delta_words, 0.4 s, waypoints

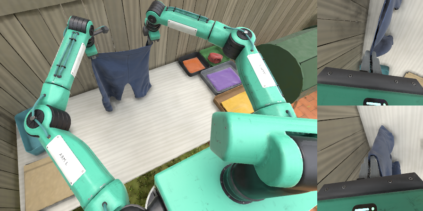R -39 604 796, -17 94 30, 31 34 -89, 3. L -315 589 660, -13 94 32, 41 34 -84, 3. Base. Camera 1067, 2 85 53, 100 -2 0

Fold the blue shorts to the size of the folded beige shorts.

R right 12 up 25 near 4 cw 5 tipleft 1 close 2 L right 16 up 61 tipnear 2 cw 4 tipleft 5 close 1 B500500500
